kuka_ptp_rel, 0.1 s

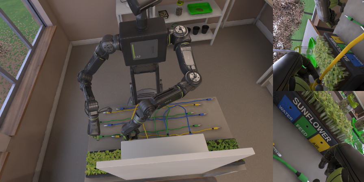R joints 13 48 -16 106 28 -69 18, 490 -370 61, 2 -19 -98, 100 6 1, 12, tips 17 27 106, 17 66 108, 6 43 74, -10 40 66, -22 39 60. L joints 79 5 -80 71 63 -47 -33, 594 -139 208, 58 0 -81, 1 100 0, 2, tips 18 -34 106, 18 -57 107, 7 -45 62, -10 -42 56, -22 -42 51. Torso joints 460. Base. Camera 830 -43 1035, -56 -4 -83, 7 99 -10

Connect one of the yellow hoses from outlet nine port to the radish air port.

R: PTP_REL {A1 -0.14, A2 0.08, A3 0.08, A4 0.22, A5 -0.02, A6 -0.03, A7 0.10}
R: GRIP(12.7)
L: PTP_REL {A1 -0.47, A2 1.23, A3 -0.80, A4 3.85, A5 -4.85, A6 0.33, A7 4.05}
L: GRIP(0.9)
L: SET_thumb({thumb_x -0.3, thumb_y 5.0, thumb_z 2.0})
L: SET_index({index_x -1.2, index_y -6.1, index_z 3.1})
